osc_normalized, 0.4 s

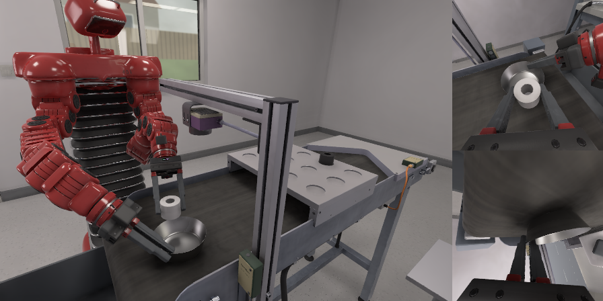R 864 -20 856, 56 59 -58, -55 79 27, 6. L 767 30 894, 75 -23 -62, -29 -96 0, 49. Camera 1246 -135 1235, -77 53 -35, 56 83 2

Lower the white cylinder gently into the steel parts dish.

[0.000, -0.004, 0.000, 0.000, 0.000, 0.000, 0.84, 0.164, -0.005, 0.008, 0.000, 0.000, 0.000, 0.03]
